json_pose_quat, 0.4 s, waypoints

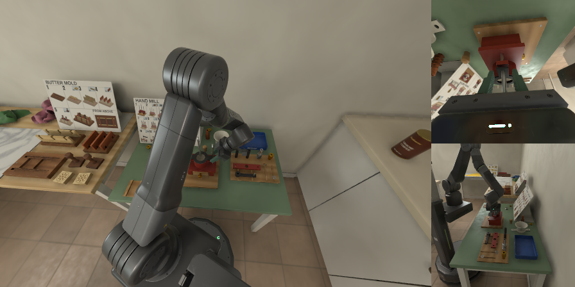R 87 -441 142, 54 24 -80, -41 91 0, 40. Base. Head -61 50. Camera -134 -70 775, 31 -56 -77, -88 -48 0
{"arm": {"position": [0.087, -0.441, 0.142], "rotation": [0.306, -0.197, 0.929, 0.064], "gripper": 0.040}, "base": [0.000, 0.000, 0.000], "head": [-1.066, 0.880]}

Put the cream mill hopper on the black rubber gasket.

{"arm": {"position": [0.086, -0.442, 0.145], "rotation": [0.304, -0.202, 0.928, 0.069]}, "head": [-1.063, 0.879]}
